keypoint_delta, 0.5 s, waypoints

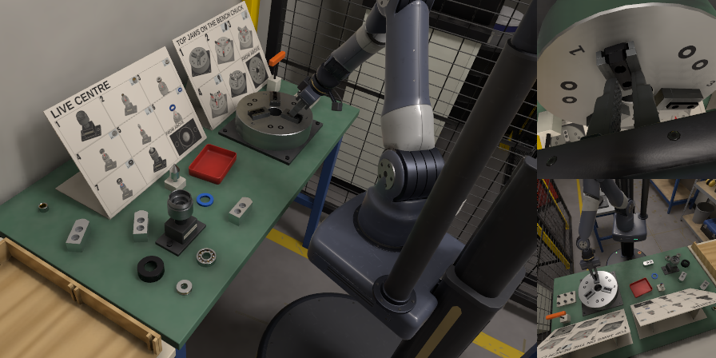R 168 756 1155, -42 88 23, -49 0 -87, 14. Base. Camera 863, 7 67 74, 99 -11 0

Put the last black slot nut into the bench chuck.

R497500502498500496502500504 B500500500
